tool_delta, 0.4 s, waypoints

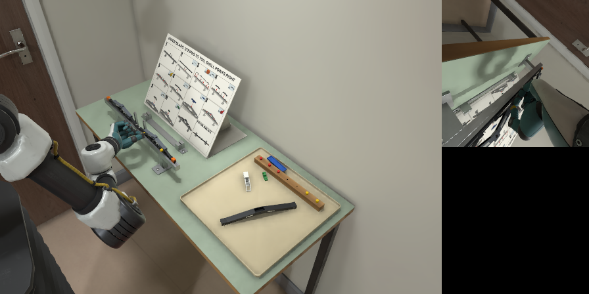R -268 818 954, 79 7 61, -59 35 73, 0, tips 18 35 106, 19 54 108, 6 43 72, -10 40 64, -20 37 59. Base. Camera 916, 0 68 73, 100 0 0

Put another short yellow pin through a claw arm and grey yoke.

R500500505t501502499i500497499m500500500r500500500l501500500 B500500500
